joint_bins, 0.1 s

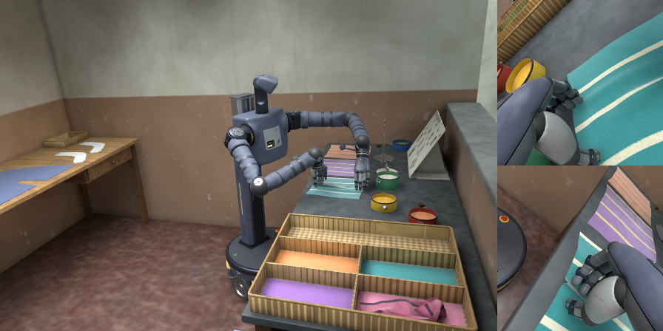R joints 56 19 -59 102 89 -88 -48, 397 27 795, 0 0 -100, -51 86 0, 13, tips 15 26 124, 21 58 124, 4 50 124, -12 53 122, -28 90 109. L joints 87 44 -96 91 98 -46 -17, 584 128 802, 1 -1 -100, -51 86 -1, 70, tips 15 -4 124, 21 -89 125, 4 -89 126, -12 -90 122, -27 -90 109. Torso joints 551. Base. Camera 1634 -1478 1630, -72 61 -34, 67 74 -8

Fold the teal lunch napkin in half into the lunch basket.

128 128 128 128 128 128 128 1 128 129 128 128 128 128 128 128 128 128 128 128 128 128 128 128 128 128 128 128 128 128 186 128 128 128 128 128 128 128 128 128 128 128 128 128 128 128 128 128 128 128
